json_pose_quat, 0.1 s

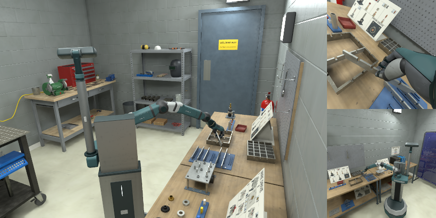R 157 -782 110, 25 -6 -97, -23 -97 0, 1, tips 15 39 124, 22 55 125, 5 55 125. Base. Camera -1363 -107 900, 94 -14 -32, -16 -99 -3
{"arm": {"position": [0.157, -0.782, 0.110], "rotation": [0.017, 0.985, -0.117, 0.130], "gripper": 0.001, "thumb": [0.015, 0.039, 0.124], "index": [0.022, 0.055, 0.125], "middle": [0.005, 0.055, 0.125]}, "base": [0.000, 0.000, 0.000]}

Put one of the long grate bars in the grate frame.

{"arm": {"position": [0.158, -0.781, 0.111], "rotation": [0.018, 0.985, -0.117, 0.128], "gripper": 0.000, "thumb": [0.017, 0.057, 0.117], "index": [0.020, 0.043, 0.120], "middle": [0.005, 0.049, 0.122]}, "base": [0.024, 0.000, -0.019]}
